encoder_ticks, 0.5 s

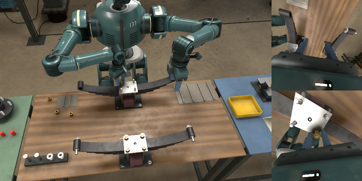R joints 91 22 -90 126 -88 90 -115, 291 -29 144, 0 0 -100, 64 -77 0, 30. L joints 113 41 -91 88 -73 104 -40, 481 209 312, 0 0 -100, 100 1 0, 57. Torso joints 421. Base. Camera 1069 -47 1004, -63 9 -77, 12 99 1
3087,2296,1026,3480,1041,3068,734,30,3333,2512,1008,3053,1220,3230,1594,57,421,0,0,2048

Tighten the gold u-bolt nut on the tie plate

3082,2296,1030,3480,1040,3072,525,0,3333,2512,1007,3053,1220,3230,1594,57,421,0,0,2048
